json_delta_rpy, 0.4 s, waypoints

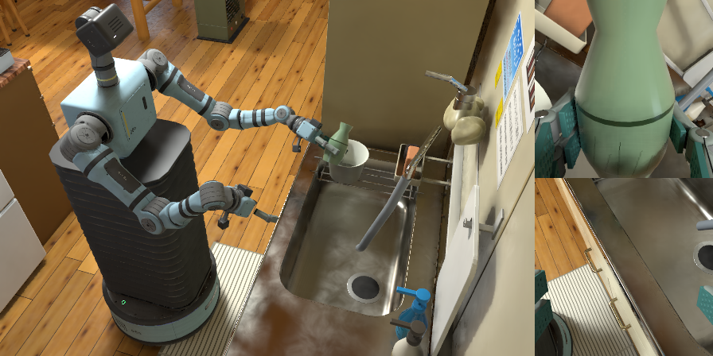R 542 -140 990, 33 61 -73, 88 -47 0, 120. L 704 174 981, 90 -40 -17, -17 -70 70, 65. Camera 880 -1049 2054, -23 68 -70, 95 31 -2

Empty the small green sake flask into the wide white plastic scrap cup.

{"right": {"position": {"x": -0.5, "y": 0.1, "z": 0.3}, "rotation": {"roll": 0.2, "pitch": 0.3, "yaw": -0.5}}, "left": {"position": {"x": -0.8, "y": -6.4, "z": 0.2}, "rotation": {"roll": -6.8, "pitch": 3.0, "yaw": 1.0}, "grip": 0.46}}
